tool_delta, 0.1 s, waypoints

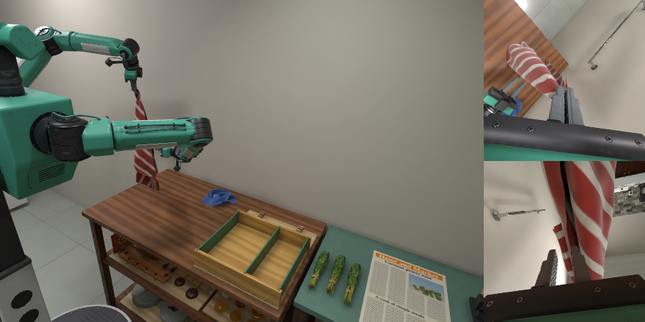R -414 569 1389, -81 10 57, -58 0 -82, 22. L -513 262 1388, -14 87 47, -10 -48 87, 2. Base. Camera 912, 2 41 91, 100 -5 0

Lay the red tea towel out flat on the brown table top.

R492502528496501499498 L500500500500500500503 B500500500
